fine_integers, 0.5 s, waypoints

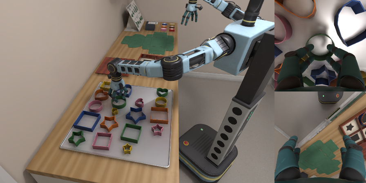R 540 -179 1161, 0 0 -100, 0 100 0, 112, tips 19 -66 131, 19 66 131, -19 66 131, -19 -66 131. L 385 632 909, 0 0 -100, 0 -100 0, 31, tips 19 24 131, 19 -24 131, -19 -24 131, -19 23 131. Base. Camera -300 1040 1589, 61 -49 -63, -63 -77 0
54013,-17915,116089,-12,-31407,21,11170,1857,-6586,13115,1857,6570,13121,-1857,6571,13121,-1857,-6570,13121,38548,63213,90898,31399,31,-9,3145,1855,2395,13075,1857,-2371,13119,-1857,-2435,13112,-1857,2346,13116,0,0,0

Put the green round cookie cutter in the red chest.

54014,-17909,116089,-13,-31402,2,11170,1857,-6583,13116,1857,6567,13122,-1857,6567,13122,-1857,-6567,13123,38647,63104,88838,31399,27,-6,3474,1855,2697,13073,1857,-2686,13122,-1857,-2730,13115,-1857,2713,13120,10,-16,-4
